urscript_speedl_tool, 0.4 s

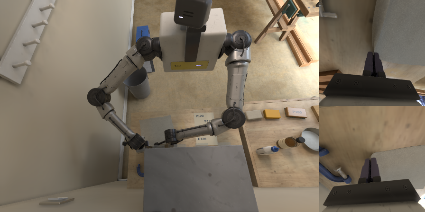R -220 980 132, 0 100 -3, -14 3 99, 3. L -25 980 157, 0 100 -2, -14 2 99, 3. Base. Camera 1019, -10 91 40, 99 11 0

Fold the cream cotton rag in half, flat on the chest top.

speedl(in_tool([-0.002, 0.125, -0.113, 0.29, 0.01, 0.00]), a=5) # right
rq_move(243) # right
speedl(in_tool([-0.001, 0.125, -0.114, 0.31, 0.00, 0.00]), a=5) # left
rq_move(243) # left
set_base([0.000, 0.000, 0.000])
